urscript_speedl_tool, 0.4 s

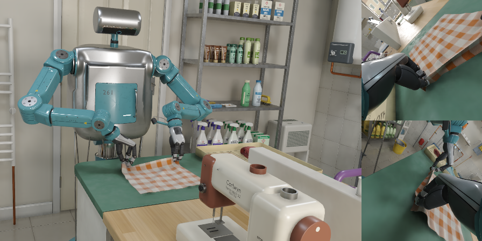R -189 528 1516, 5 100 2, 89 -5 45, 0, tips 14 40 125, 20 47 124, 4 51 126. L 15 522 1605, -1 100 2, -44 -2 90, 0, tips 16 -36 125, 21 -49 125, 4 -49 126. Base. Camera 1417, 2 21 98, 100 -7 0

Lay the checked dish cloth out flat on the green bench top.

speedl(in_tool([-0.013, 0.000, 0.008, 0.11, 0.01, -0.01]), a=5) # right
rq_move(255) # right
set_thumb([0.000, 0.000, 0.000]) # right
set_index([0.000, 0.000, 0.000]) # right
set_middle([0.000, 0.000, 0.000]) # right
speedl(in_tool([-0.002, -0.024, 0.018, -0.58, 0.00, 0.00]), a=5) # left
rq_move(255) # left
set_thumb([0.000, 0.000, 0.000]) # left
set_index([0.000, 0.000, 0.000]) # left
set_middle([0.000, 0.000, 0.000]) # left
set_base([0.000, 0.000, 0.000])
